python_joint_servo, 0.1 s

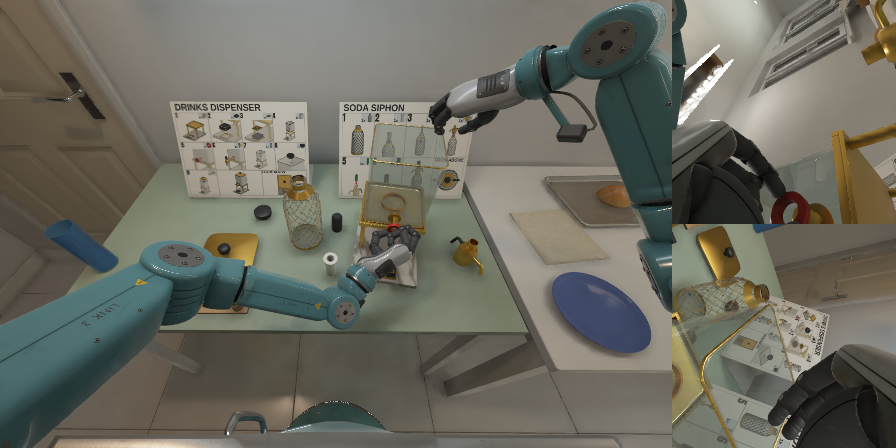R joints 66 40 -30 98 71 -80 -53, 592 -225 1120, 56 -10 -82, 18 98 1, 24, tips 15 27 124, 21 67 126, 4 66 125. L joints 64 3 -115 78 -68 -64 69, 507 -134 924, 98 -17 -4, 12 86 -49, 14, tips 17 -26 107, 18 -66 108, 6 -45 64. Torso joints 320. Base. Head 0 50. Camera 141 0 1371, 64 0 -77, 0 -100 0
right.servo_j([1.160, 0.696, -0.518, 1.703, 1.244, -1.404, -0.931])
right.gripper.move(0.024)
right.move_thumb(0.015, 0.027, 0.124)
right.move_index(0.021, 0.067, 0.126)
right.move_middle(0.004, 0.066, 0.125)
left.servo_j([1.112, 0.060, -2.010, 1.368, -1.187, -1.120, 1.205])
left.gripper.move(0.014)
left.move_thumb(0.017, -0.026, 0.107)
left.move_index(0.018, -0.066, 0.108)
left.move_middle(0.006, -0.045, 0.064)
torso.move(0.320)
base.move(0.000, 0.000, 0.000)
head.move(0.000, 0.874)

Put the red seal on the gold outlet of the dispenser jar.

right.move_index(0.021, 0.066, 0.126)
left.servo_j([1.117, 0.062, -2.009, 1.372, -1.179, -1.108, 1.207])
left.gripper.move(0.000)
left.move_thumb(0.017, -0.029, 0.105)
left.move_index(0.018, -0.061, 0.106)
left.move_middle(0.006, -0.045, 0.063)
